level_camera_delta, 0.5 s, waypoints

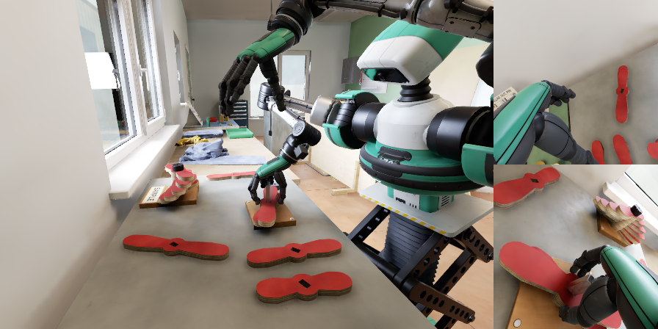R 58 310 659, 2 100 1, -99 1 16, 53, tips 15 11 125, 24 79 125, 6 80 126, -11 43 56, -22 42 51. L 15 29 477, 0 100 0, 92 0 39, 96, tips 15 12 123, 21 -106 124, 4 -106 125, -13 -107 122, -28 -104 102. Base. Camera 362, -1 29 96, 100 2 0

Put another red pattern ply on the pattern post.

R499487500500498500517t500492500i499511500m500510500r500498508l501499506 L500500500 B500500500
